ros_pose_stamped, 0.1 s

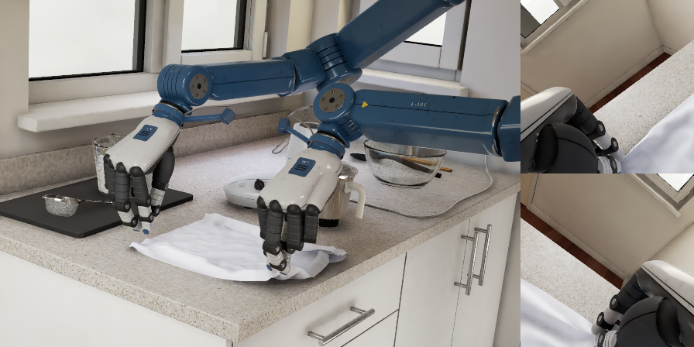R 565 -685 52, -2 0 -100, 100 0 -2, 0, tips 20 58 177, 33 69 178, 9 73 178, -14 57 94, -30 56 85. L 551 -387 53, -1 0 -100, -100 0 1, 0, tips 21 -58 177, 34 -69 178, 9 -70 178, -14 -61 79, -31 -60 72. Camera 1674 309 532, -81 -54 -24, -57 82 8
right_pose: {position: {x: 0.5655, y: -0.6848, z: 0.0516}, orientation: {x: -0.706, y: -0.708, z: 0.005, w: 0.006}}
right_gripper: {position: 0.0000}
right_thumb: {thumb_x: 0.0198, thumb_y: 0.0578, thumb_z: 0.1773}
right_index: {index_x: 0.0328, index_y: 0.0694, index_z: 0.1778}
right_middle: {middle_x: 0.0089, middle_y: 0.0732, middle_z: 0.1780}
right_ring: {ring_x: -0.0139, ring_y: 0.0572, ring_z: 0.0936}
right_little: {little_x: -0.0300, little_y: 0.0556, little_z: 0.0845}
left_pose: {position: {x: 0.5510, y: -0.3874, z: 0.0528}, orientation: {x: 0.706, y: -0.708, z: -0.005, w: 0.003}}
left_gripper: {position: 0.0000}
left_thumb: {thumb_x: 0.0213, thumb_y: -0.0585, thumb_z: 0.1771}
left_index: {index_x: 0.0340, index_y: -0.0694, index_z: 0.1779}
left_middle: {middle_x: 0.0091, middle_y: -0.0703, middle_z: 0.1780}
left_ring: {ring_x: -0.0142, ring_y: -0.0611, ring_z: 0.0791}
left_little: {little_x: -0.0313, little_y: -0.0598, little_z: 0.0719}

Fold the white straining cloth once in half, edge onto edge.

right_pose: {position: {x: 0.5655, y: -0.6849, z: 0.0515}, orientation: {x: -0.706, y: -0.708, z: 0.005, w: 0.006}}
right_thumb: {thumb_x: 0.0213, thumb_y: 0.0604, thumb_z: 0.1767}
right_index: {index_x: 0.0340, index_y: 0.0726, index_z: 0.1780}
right_middle: {middle_x: 0.0089, middle_y: 0.0730, middle_z: 0.1778}
right_little: {little_x: -0.0304, little_y: 0.0556, little_z: 0.0848}
left_pose: {position: {x: 0.5509, y: -0.3875, z: 0.0528}, orientation: {x: 0.706, y: -0.708, z: -0.005, w: 0.003}}
left_thumb: {thumb_x: 0.0224, thumb_y: -0.0695, thumb_z: 0.1733}
left_index: {index_x: 0.0326, index_y: -0.0652, index_z: 0.1764}
left_middle: {middle_x: 0.0085, middle_y: -0.0653, middle_z: 0.1754}
left_ring: {ring_x: -0.0144, ring_y: -0.0615, ring_z: 0.0788}
left_little: {little_x: -0.0306, little_y: -0.0596, little_z: 0.0717}
